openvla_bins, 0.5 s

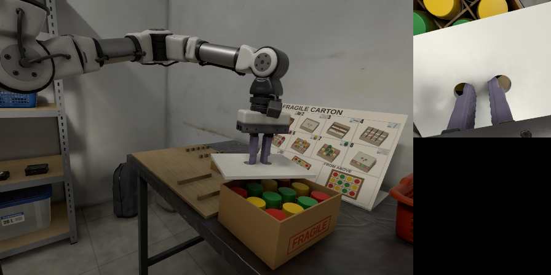R 124 57 502, -6 97 22, -98 -2 -18, 17. Base. Camera 302, 6 -97 -22

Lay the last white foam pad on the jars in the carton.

150 135 107 131 78 116 0 128 128 128
